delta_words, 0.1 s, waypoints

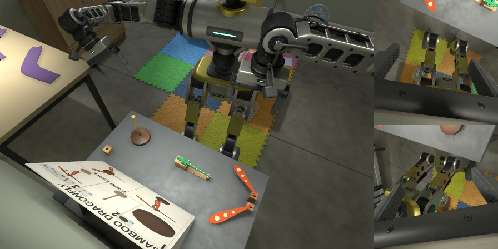R -262 511 594, 51 82 -24, -84 54 5, 109. L 174 435 376, 0 100 0, -94 0 34, 110. Base. Camera 1526, -1 82 58, 100 1 0

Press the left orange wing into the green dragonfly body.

R near 1 tipleft 1 L right 2 down 11 near 15 close 4 B499500500
